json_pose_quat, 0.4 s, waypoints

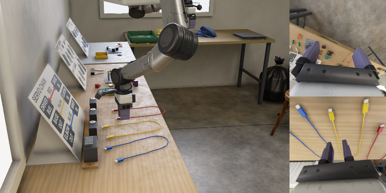R -139 -245 914, 1 0 -100, 18 98 0, 27. L 458 189 1182, 0 0 -100, 0 -100 0, 94. Base. Camera -618 -1353 1475, 43 82 -37, 89 -46 0
{"right": {"position": [-0.139, -0.245, 0.914], "rotation": [0.003, 0.089, 0.996, -0.001], "gripper": 0.027}, "left": {"position": [0.458, 0.189, 1.182], "rotation": [0.000, -1.000, 0.000, 0.000], "gripper": 0.094}, "base": [0.000, 0.000, 0.000]}

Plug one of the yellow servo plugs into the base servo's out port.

{"right": {"position": [-0.184, -0.244, 0.875], "rotation": [-0.001, 0.080, 0.997, 0.001]}}
